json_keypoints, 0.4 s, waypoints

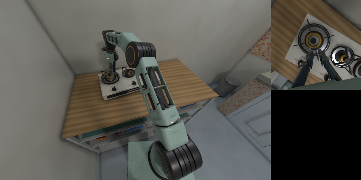R 639 302 1031, 4 10 -99, 91 -42 0, 22. Camera -2 133 1513, 66 -2 -75, -3 -100 0
{"arm": {"points": [633.9, 290.2, 1150.5, 619.8, 311.0, 1031.2, 658.3, 293.2, 1031.1]}}

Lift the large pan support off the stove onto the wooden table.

{"arm": {"points": [633.5, 290.8, 1122.6, 619.9, 311.9, 1003.3, 658.4, 294.1, 1003.3]}}
